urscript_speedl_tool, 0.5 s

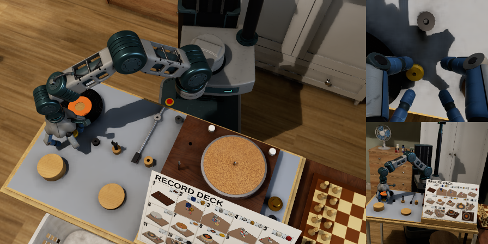R -399 1246 569, 0 100 0, -79 0 -61, 70, tips 0 -45 157, 44 0 158, 0 45 157, -45 0 158. Base. Camera 2053, 1 89 45, 100 -1 0

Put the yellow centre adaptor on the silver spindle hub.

speedl(in_tool([0.001, -0.002, 0.034, 0.00, 0.00, 0.00]), a=5)
rq_move(143)
set_thumb([0.000, 0.000, 0.000])
set_index([0.000, 0.000, 0.000])
set_middle([0.000, 0.000, 0.000])
set_ring([0.000, 0.000, 0.000])
set_base([0.000, 0.000, 0.000])
